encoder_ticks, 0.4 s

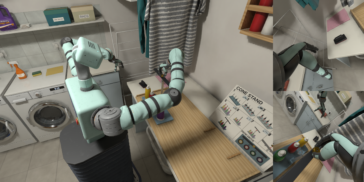R joints 92 30 -51 63 136 -99 -9, 533 15 316, 0 0 -100, -4 100 0, 17, tips 13 26 104, 19 55 105, 4 56 105. L joints 28 127 -37 129 88 -47 79, 382 443 227, 0 0 -100, -94 -34 1, 81, tips 13 10 103, 18 -89 104, 3 -90 105. Torso joints 299. Base. Camera -52 -673 861, 38 70 -60, 86 -51 -6
3098,2395,1473,2769,3593,923,1947,17,13,26,104,19,55,105,4,56,105,2364,3490,1627,3510,3051,1518,2944,81,13,10,103,18,-89,104,3,-90,105,299,0,0,2048

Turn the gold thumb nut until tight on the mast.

3094,2444,1439,2864,3476,1041,2117,1,17,59,86,18,37,98,4,37,96,2364,3488,1629,3509,3051,1515,2944,81,13,10,103,18,-89,104,3,-89,105,299,0,0,2048
